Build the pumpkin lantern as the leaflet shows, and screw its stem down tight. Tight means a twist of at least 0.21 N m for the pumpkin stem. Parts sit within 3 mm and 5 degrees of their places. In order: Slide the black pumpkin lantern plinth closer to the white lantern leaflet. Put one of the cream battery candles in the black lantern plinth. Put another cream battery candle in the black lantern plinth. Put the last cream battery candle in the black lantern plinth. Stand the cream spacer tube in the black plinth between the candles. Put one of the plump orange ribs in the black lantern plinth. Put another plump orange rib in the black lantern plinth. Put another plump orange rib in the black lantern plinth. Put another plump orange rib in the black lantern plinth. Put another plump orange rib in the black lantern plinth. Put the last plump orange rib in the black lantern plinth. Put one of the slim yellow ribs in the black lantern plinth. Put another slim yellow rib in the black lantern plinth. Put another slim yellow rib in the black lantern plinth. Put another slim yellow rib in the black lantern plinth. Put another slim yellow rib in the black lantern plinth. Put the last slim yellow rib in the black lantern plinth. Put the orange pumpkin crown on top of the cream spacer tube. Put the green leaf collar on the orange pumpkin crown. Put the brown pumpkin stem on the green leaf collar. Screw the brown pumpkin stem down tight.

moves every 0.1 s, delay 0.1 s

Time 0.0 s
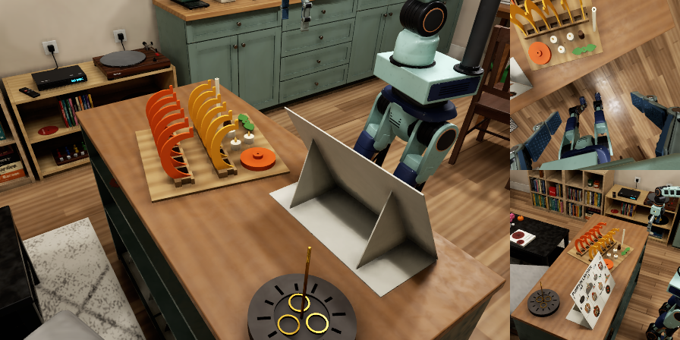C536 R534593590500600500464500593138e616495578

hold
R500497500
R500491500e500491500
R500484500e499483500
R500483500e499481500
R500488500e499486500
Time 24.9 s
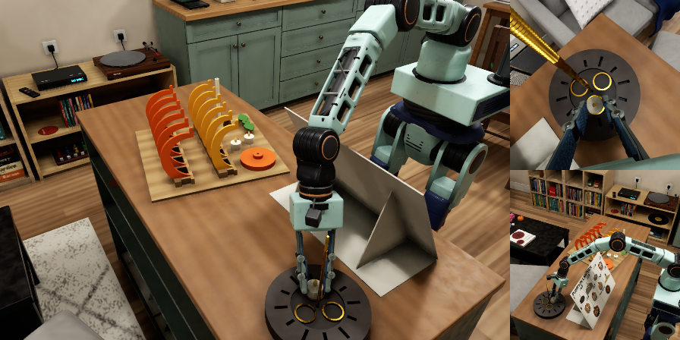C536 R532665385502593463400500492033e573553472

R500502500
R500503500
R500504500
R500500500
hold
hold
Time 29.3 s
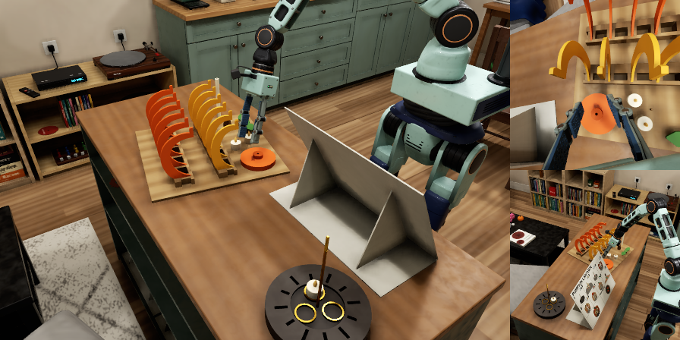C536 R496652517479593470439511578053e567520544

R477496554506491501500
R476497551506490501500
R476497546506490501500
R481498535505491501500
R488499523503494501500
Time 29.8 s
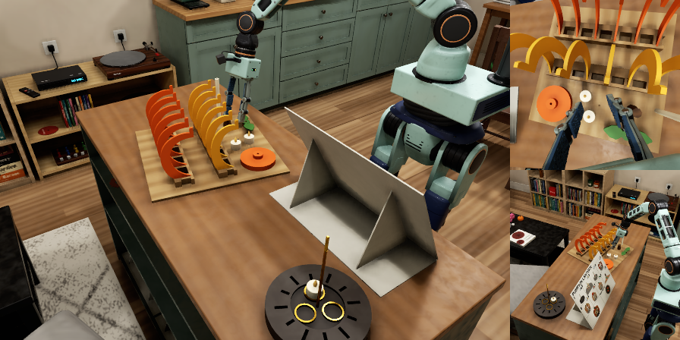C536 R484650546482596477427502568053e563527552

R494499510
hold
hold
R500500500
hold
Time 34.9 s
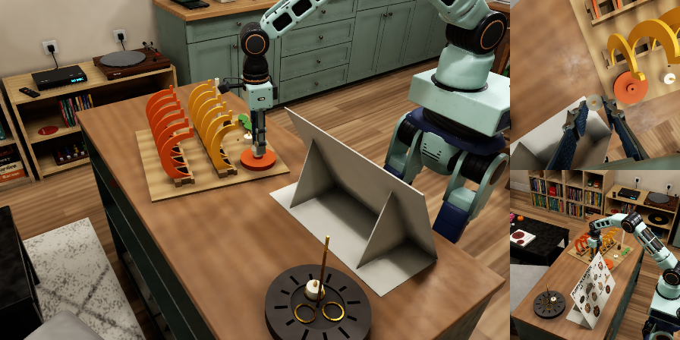C536 R505642482505600502478500598033e576526489

R519498445501511498500
R521500444501510499500
R522502447501510500500e516505470
R524503447501510501500
R525503447501509501500
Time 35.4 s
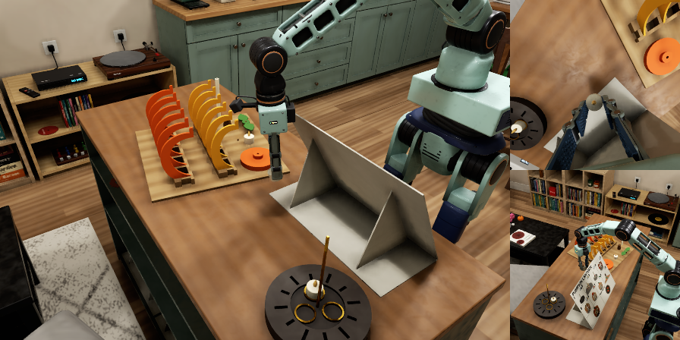C536 R515641452509600503499497600033e583529473

R525504447501509502500
R525506448501509503500
R526508447501508503500
R526508448502506504500
R525509449502505505500
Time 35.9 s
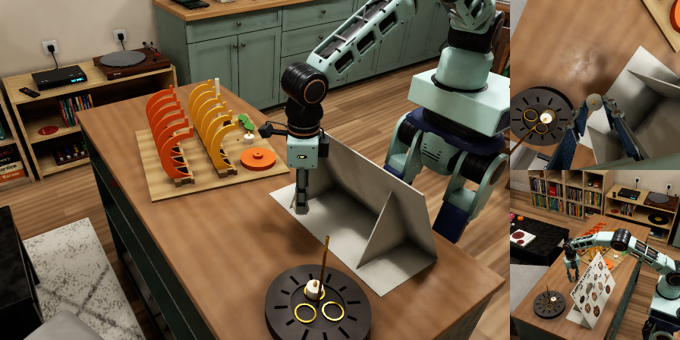C536 R529644423505600505516495599033e593533458

R524510450501504505500
R523512452500501506500
R521513453500498507500
R516514457500494508500
R512515463499491509500
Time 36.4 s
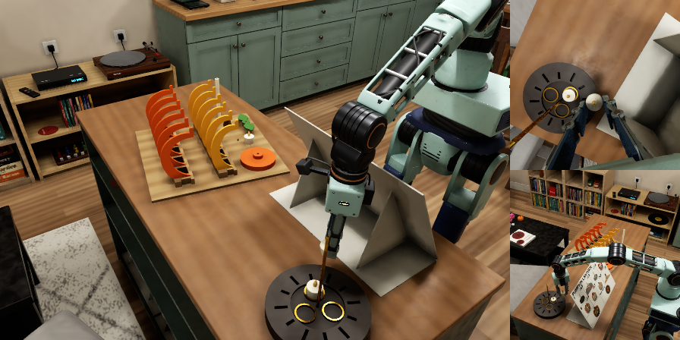C536 R541650396495600507520494598033e604543444

R508513471498491508500
R506509479498493505500
R502504489499496503500
R500502497499498501500
hold
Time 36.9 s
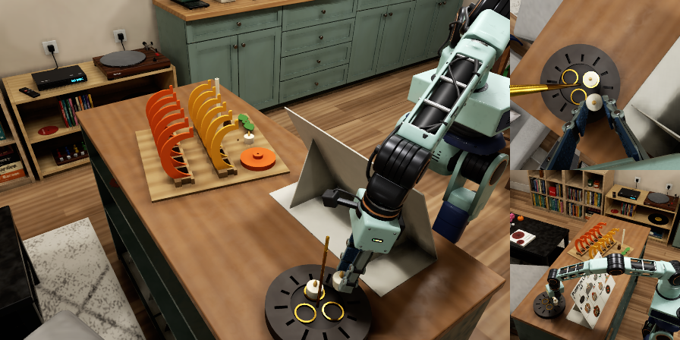C536 R546655382482598505508497600033e611550438

hold
hold
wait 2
R500501500
R500501500501500500500
hold
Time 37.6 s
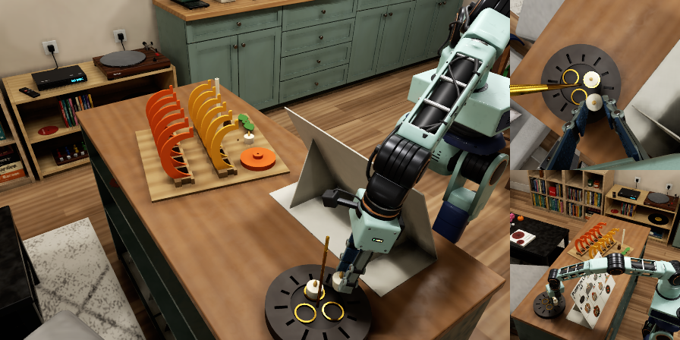C536 R545656382482598504507497600033e611549439

hold
hold
R498506490499495503500
R495512479498490506500
R492514478497490507500
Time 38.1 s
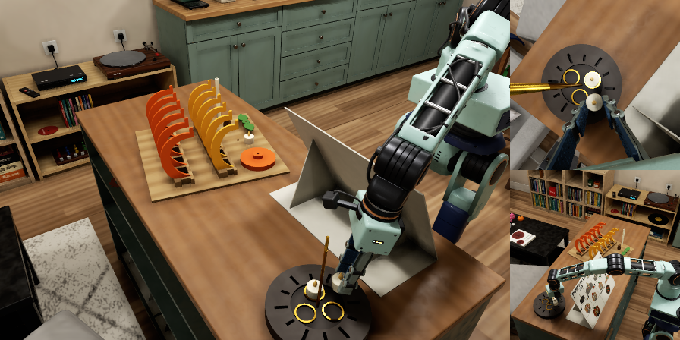C536 R545656381481598504505497600033e611551438

R489511483497492506500
R492506491498495504500
hold
hold
R500500500
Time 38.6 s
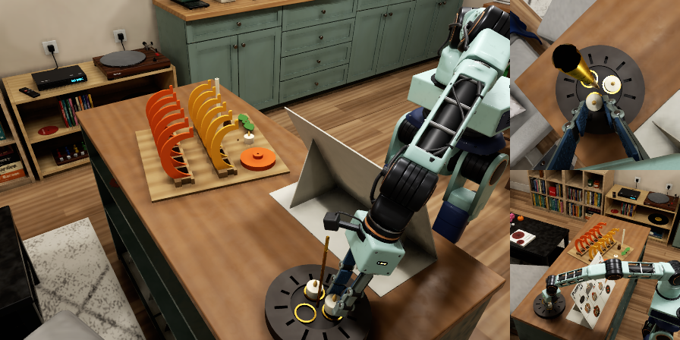C536 R541661373472596498493500600033e611557436

hold
R500501500
R500501500501500501500
R500503499
R501505499
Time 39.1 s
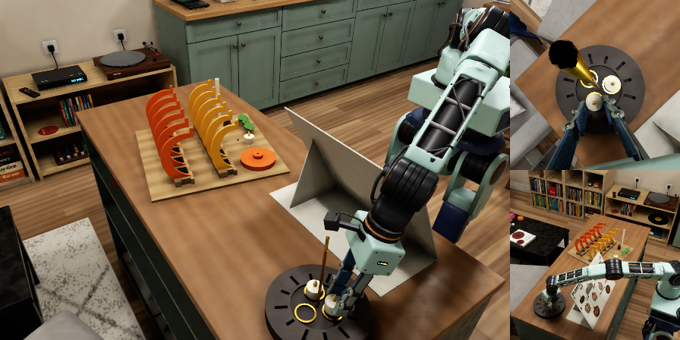C536 R541662373472596498493500600033e611557436

R500505500
R500503501
R500502500
R500502500
R500503500
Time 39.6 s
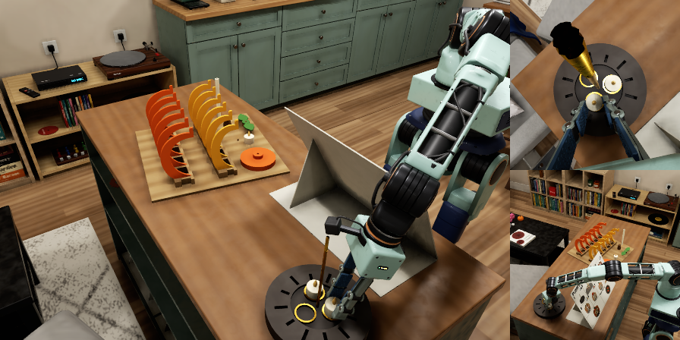C536 R542664373472596499492499600033e611559436

hold
R500502500
R500503500
R500503500
R500504500
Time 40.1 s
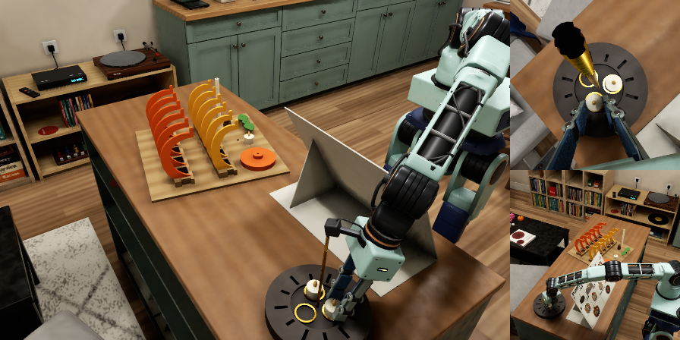C536 R542665373471596498493499600033e611560436

R500500500
hold
hold
hold
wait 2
R500500500500500500514
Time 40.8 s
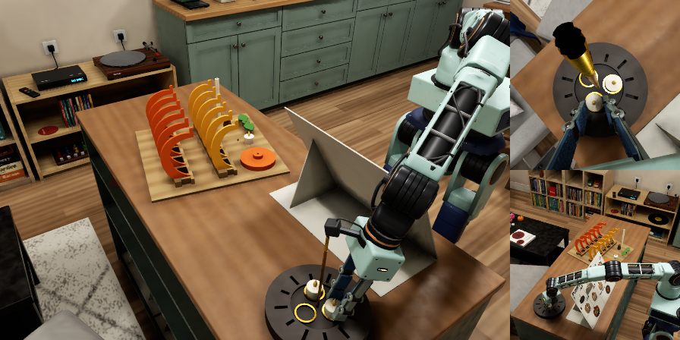C536 R542665373472596499493499600033e611560436

R500500501500500500513
hold
R500500500
hold
hold
hold
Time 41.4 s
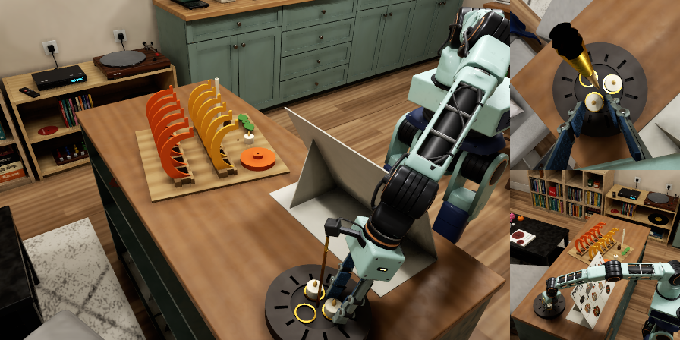C536 R542665373472596499493499600046e611559436

R503490500
R506479501500500499500
R504472505500499497500
R500472512500499494507
R497471518500498491500
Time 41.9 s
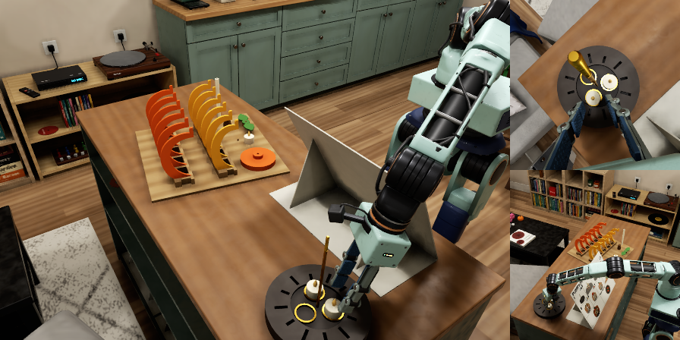C536 R543656375474597498492500600046e612553437

R495470523501497489500
R492471531501497488500
R489475536501497488500
R486479542502496489500
R485483544502496490500
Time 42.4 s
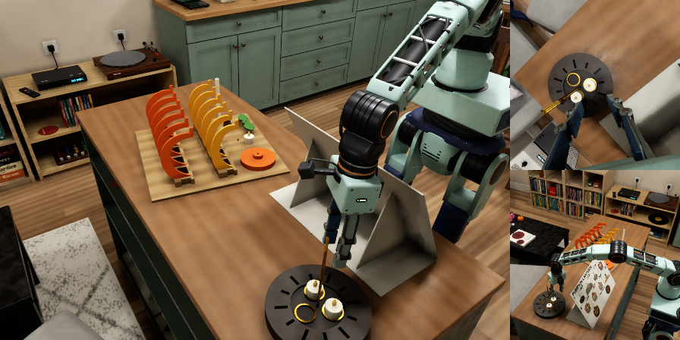C536 R539641390493600498486501599053e603539447

R482487550502496490500
R480489553501495490500
R478491557501494491500
R479494557502493492500
R479496558502493493500
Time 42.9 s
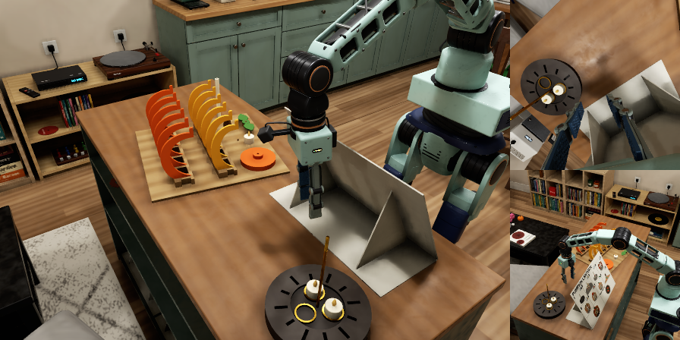C536 R529635419511599501477502597053e590532462

R479498558502493494500
R479499558502493494500
R479500559502492494500
R480501559502491495500
R481502559503490495500
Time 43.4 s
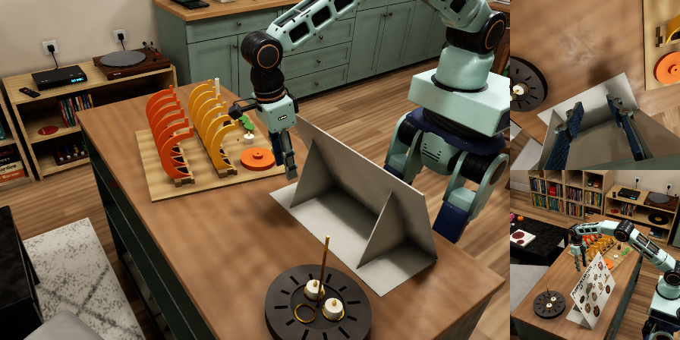C536 R518634450522597506464502593053e579532475

R482503559503488495500
R483505559503486495500
R485505560503483496500
R488506558504481497500e492505513
R491508557504477498500e496500510
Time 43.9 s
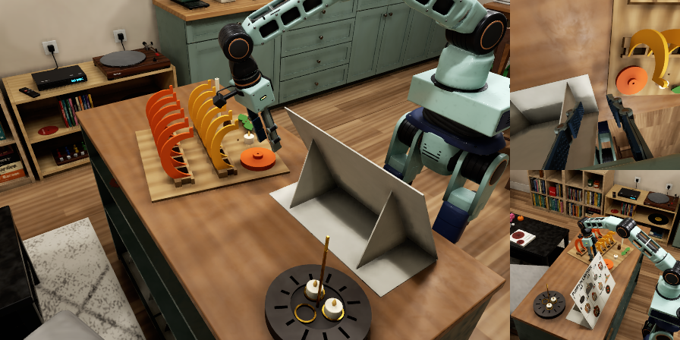C536 R509636482527595517441503580053e570537487

R493509554504474498500
R494511555504469499500
R494513557505464499500
R493514556505461500500
R490515554505459501500
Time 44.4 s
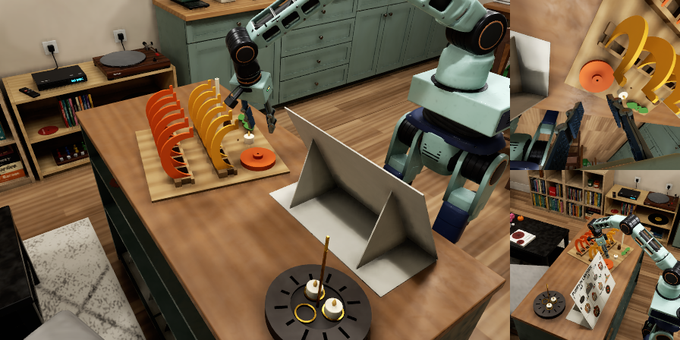C536 R505642513515592536407501536053e570534493

R488516551505458501500
R487516546505461501500
R489512533504470502500
R492508521503480502500
R496503510501490501500
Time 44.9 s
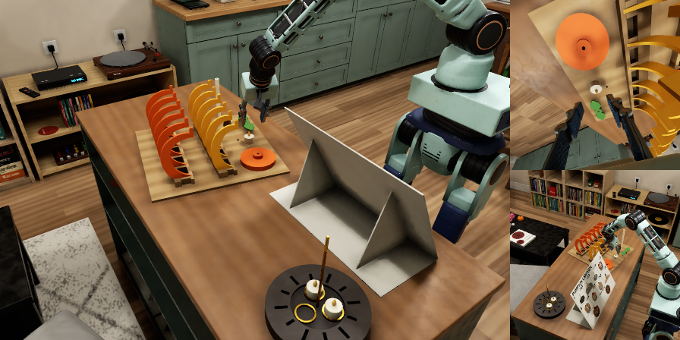C536 R500650536487589544404500471053e572527500

hold
hold
hold
hold
R498512502
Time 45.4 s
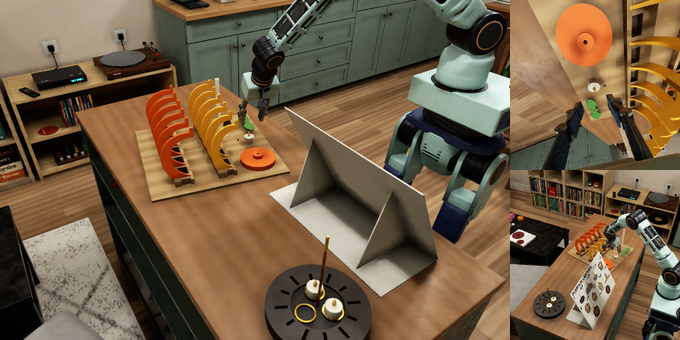C536 R499650538484588544406500466053e572526501

R497524504
R496533506
R496535507
R497531507500499501500
R497523505
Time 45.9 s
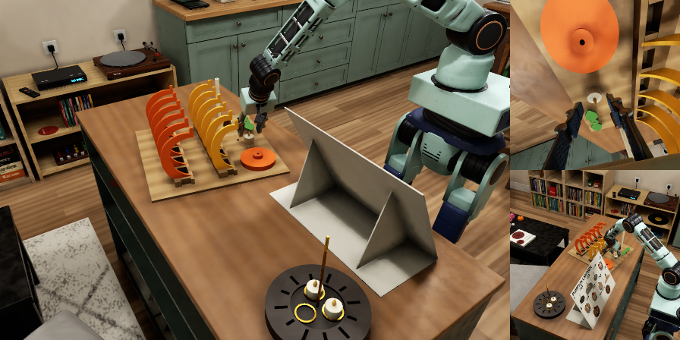C536 R497664541485588544406501466053e567536501

R498512503
R500504501500500500500
hold
R500499500500500500460
R500499500500500500460
R500500500500500500460
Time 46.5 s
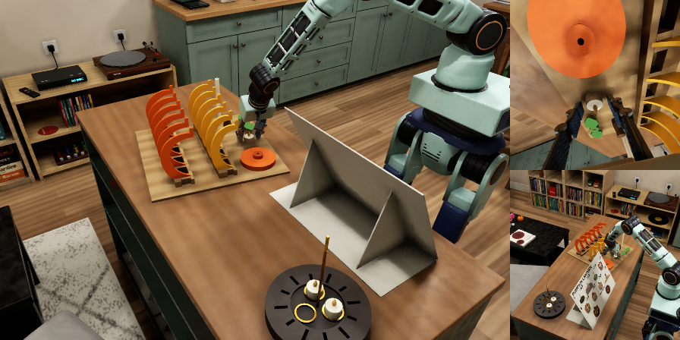C536 R497669542484588544406500465053e564540501

R500500500500500500460
R500500500500500500466
hold
hold
hold
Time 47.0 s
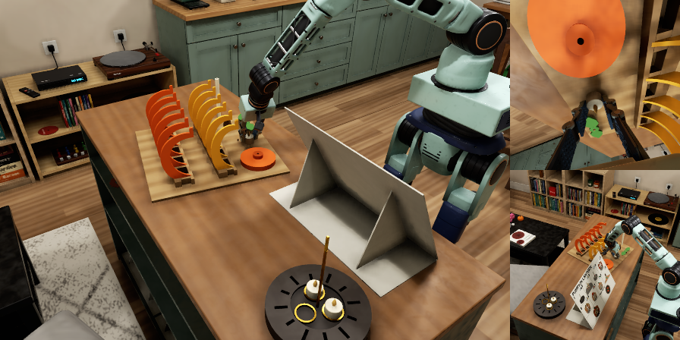C536 R497669542484588544406500465033e564540501

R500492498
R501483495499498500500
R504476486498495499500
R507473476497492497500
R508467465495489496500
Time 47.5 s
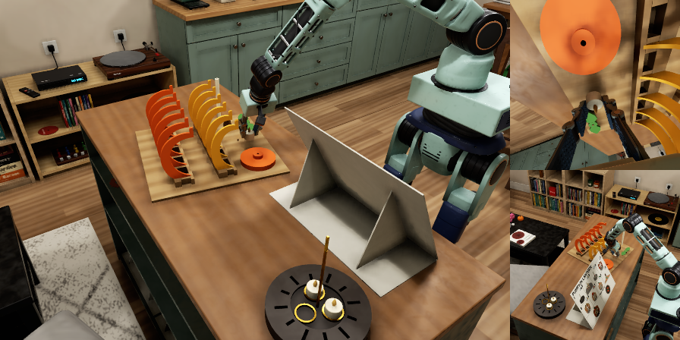C536 R497663539482589542407500462033e567534502

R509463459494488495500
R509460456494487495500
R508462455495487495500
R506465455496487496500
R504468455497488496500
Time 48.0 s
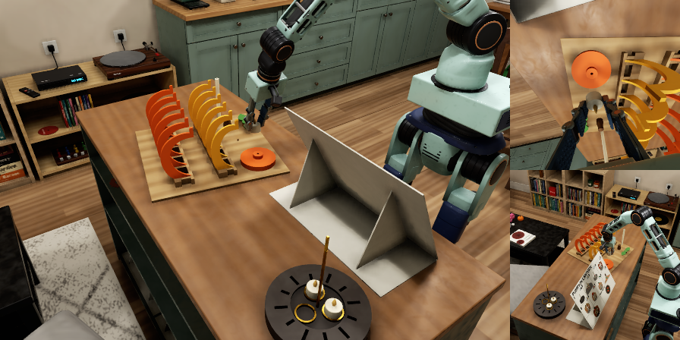C536 R502643517481594530419502442034e578517505

R501472453498489496500
R497475452499490498500
R494479450501491500500
R493482450502492501500
R493486448502494502500
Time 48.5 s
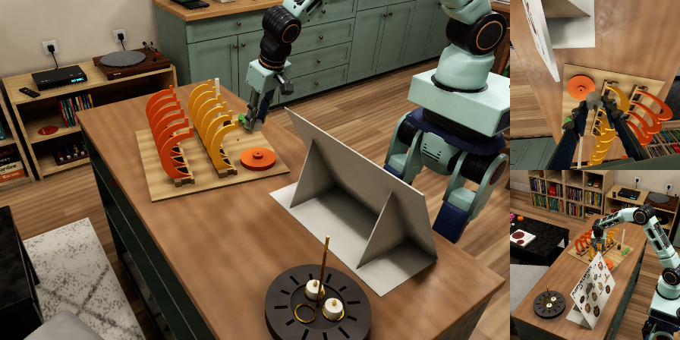C536 R502628492480595524432504427033e584512501

R495490449503495503500
R496493446504495505500
R497495442504496506500
R498498440505497507500
R499500441505498508500
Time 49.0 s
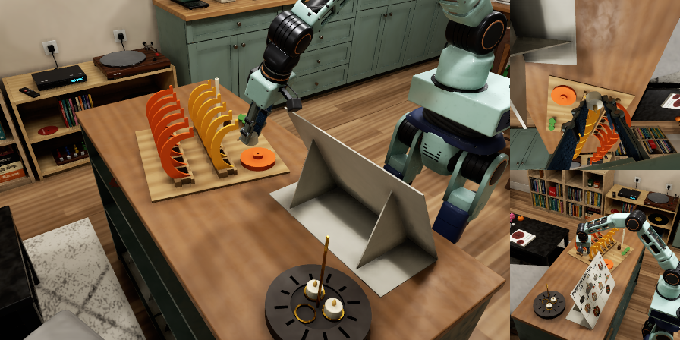C536 R499623463471592527439504421033e585518485

R500501442505498508500
R501502442505498508500
R501503445506499508500
R501504449505499508500
R501503462504499507500
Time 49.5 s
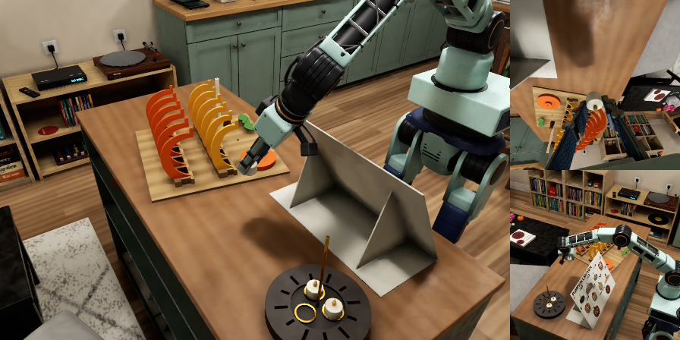C536 R499623431458584536441505420033e587534463

R501502476502499505500
R500501488
hold
hold
hold
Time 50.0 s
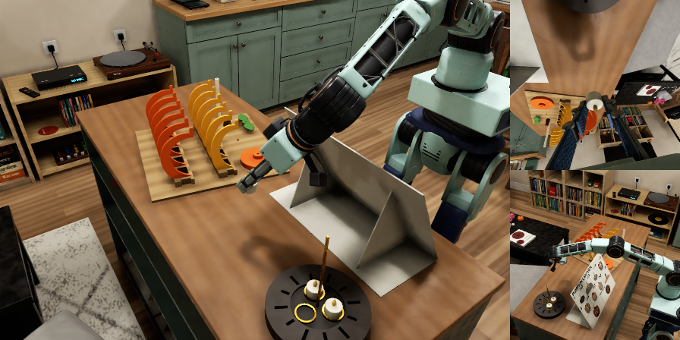C536 R499624419452579538441503419033e589544455

hold
B500505500
B500514500
B500522500
R502500498 B500525500
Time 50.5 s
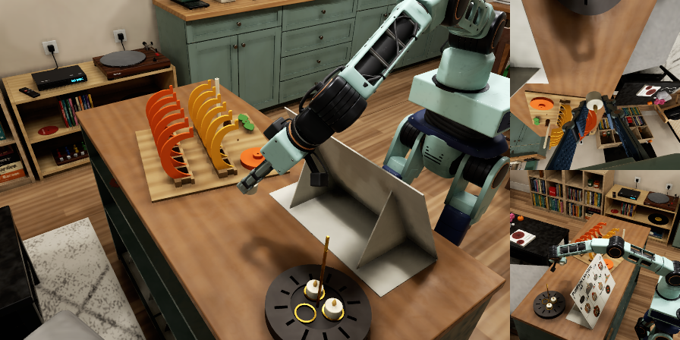C536 R500624418452579538441503419033e590544453

B500524500
B500519500
B500510500
hold
hold
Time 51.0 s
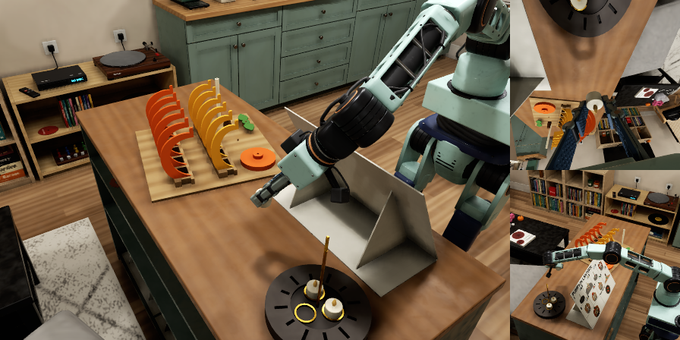C536 R507624408452579538441503419033e597544444

hold
hold
hold
hold
R502503490501498502500
R504506479503495504500
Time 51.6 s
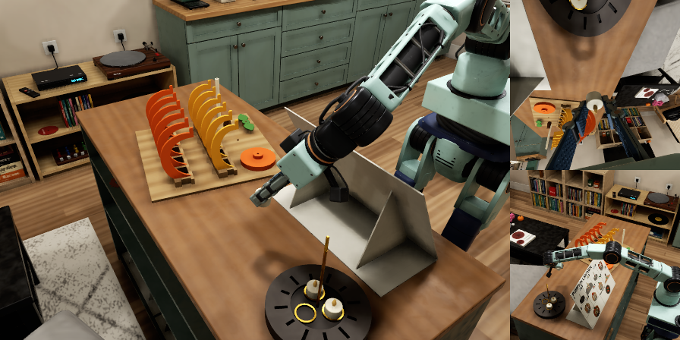C536 R506624408452579538441503419033e596544444

R507511466505491507500
R509515458505488509500
R511519456504485509500
R512521459502482507500
R513523466500478504500
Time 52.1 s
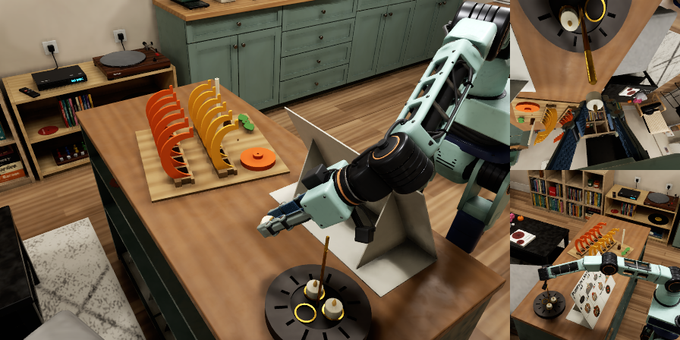C536 R510631390437570534456504410033e604554434

R514524474499475500500
R517528480498473495500
R520532484497474490500
R519532487498477487500
R516530490500479486500
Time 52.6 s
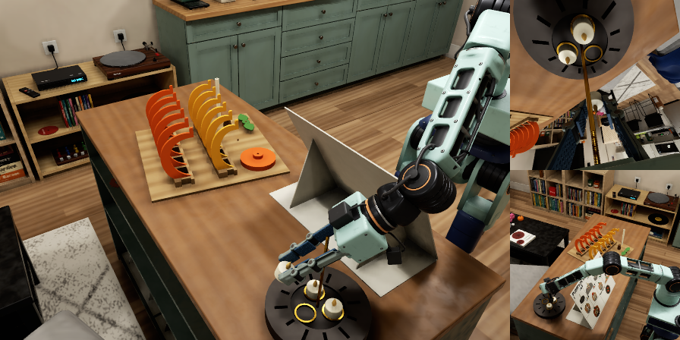C536 R519646376431572502499502400033e609545434

R513526493501483486500
R510523495501486487500
R507518496501489489500
R505513497501492491500
R502506498500495495500
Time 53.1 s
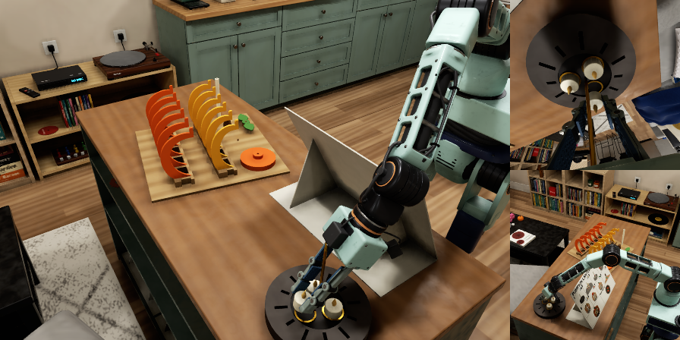C536 R526659372451586486529501404033e597546443

hold
hold
hold
R500501501
R501502501501500499500
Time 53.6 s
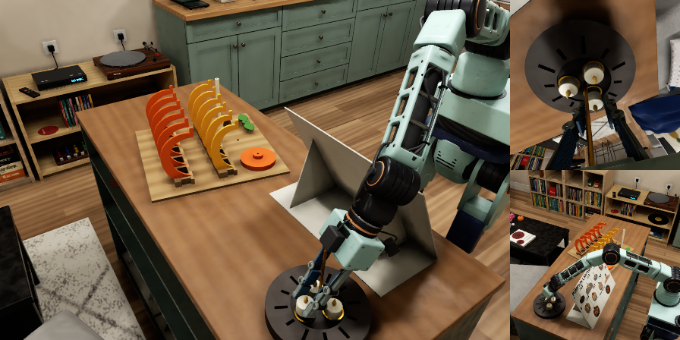C536 R526661372455588484534500406033e594548445

R502504500
R501505500
R501505500
R500504500
R500504500
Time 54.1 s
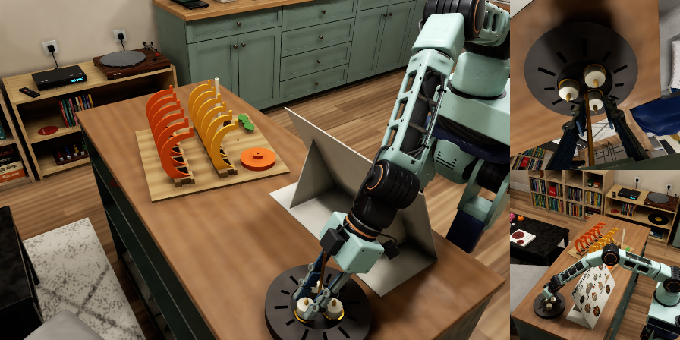C536 R527663372456588484534500406033e594549444

R500503500
R501502500
R501502500
R500503500
R500503500
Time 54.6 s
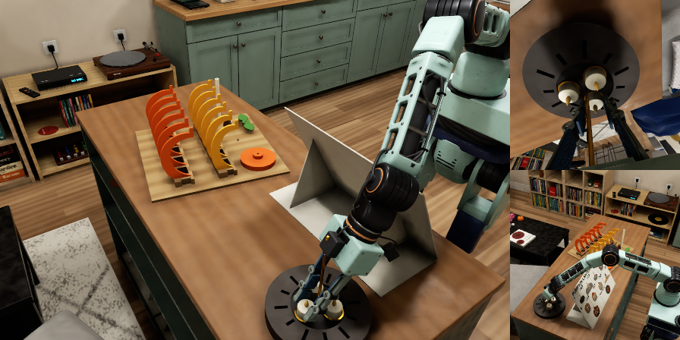C536 R527665372456588484534500406033e594550444

R500502500
R500503500
R500504500
R500500500
hold
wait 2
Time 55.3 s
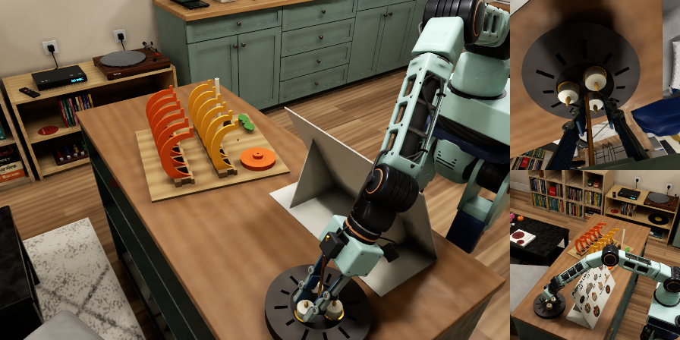C536 R527665372456588484534500406033e594550444

hold
hold
R500501500500500500514
R500501500500500500513
hold
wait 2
